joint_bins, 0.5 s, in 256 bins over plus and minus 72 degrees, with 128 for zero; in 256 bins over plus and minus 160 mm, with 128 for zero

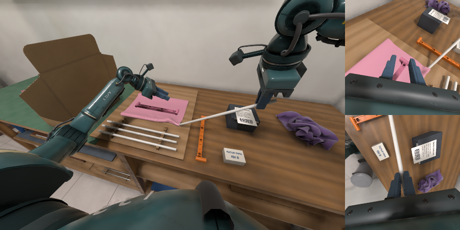R joints 120 35 -96 105 -78 102 -18, 439 -156 234, 18 -20 -96, 98 -4 20, 9. L joints 46 38 -26 87 -92 74 -41, 581 180 115, 36 -74 -57, -90 -44 0, 30. Torso joints 257. Base. Head 15 42. Camera 110 22 431, 72 19 -67, 26 -97 0

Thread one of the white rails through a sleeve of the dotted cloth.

116 155 129 149 117 106 128 0 128 128 128 128 128 128 128 70 128 128 128 128 128 128
